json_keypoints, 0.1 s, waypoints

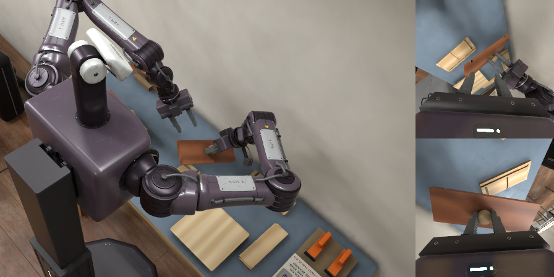R 471 -87 139, -21 53 -82, -94 11 31, 29. L 406 -7 251, 20 -48 -85, 75 -48 45, 46. Base. Camera -322 -585 1367, 52 35 -78, 68 -72 13
{"right": {"points": [495.9, -150.1, 238.0, 494.0, -89.4, 131.6, 447.6, -84.1, 146.8]}, "left": {"points": [382.4, 50.9, 353.6, 430.5, -22.8, 265.7, 381.1, 8.9, 236.5]}, "base": [0.0, 0.0, 0.000]}

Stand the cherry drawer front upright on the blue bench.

{"right": {"points": [478.8, -193.0, 249.1, 456.1, -107.5, 167.4, 436.7, -115.9, 166.8]}, "left": {"points": [358.0, 21.8, 332.6, 395.8, -71.3, 259.3, 374.3, -24.8, 218.4]}, "base": [-0.2, -0.2, 0.000]}
